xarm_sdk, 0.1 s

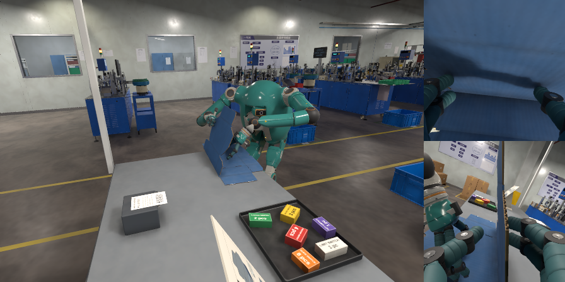R 571 -40 962, 65 76 0, 69 -59 43, 26, tips 0 -22 146, 12 21 147, -12 21 147. L 626 59 821, 52 -50 -70, 65 76 -6, 100, tips 0 59 146, 12 -58 146, -12 -57 147. Base. Camera 1604 712 1304, -75 -58 -33, -60 80 -3
right.set_servo_cartesian([571.4, -39.5, 962.0, 89.8, -64.7, 139.9])
right.set_gripper_position(178)
right.move_thumb(0.0, -22.2, 145.7)
right.move_index(11.5, 21.4, 146.8)
right.move_middle(-11.5, 21.3, 146.8)
left.set_servo_cartesian([625.6, 58.8, 821.4, -174.9, 45.6, 143.2])
left.set_gripper_position(673)
left.move_thumb(0.0, 59.1, 145.7)
left.move_index(11.5, -58.1, 146.2)
left.move_middle(-11.5, -57.4, 146.6)
base.move(0.0, 0.0, 0.0)

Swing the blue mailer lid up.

right.set_servo_cartesian([584.0, -50.2, 967.6, 89.5, -70.0, 140.1])
right.set_gripper_position(219)
right.move_thumb(0.0, -25.2, 145.7)
right.move_index(11.5, 23.9, 146.3)
right.move_middle(-11.5, 24.3, 146.7)
left.set_servo_cartesian([625.5, 60.0, 811.5, -174.7, 44.8, 143.2])
left.set_gripper_position(573)
left.move_thumb(0.0, 57.0, 145.9)
left.move_index(11.5, -52.1, 148.1)
left.move_middle(-11.5, -57.8, 146.5)
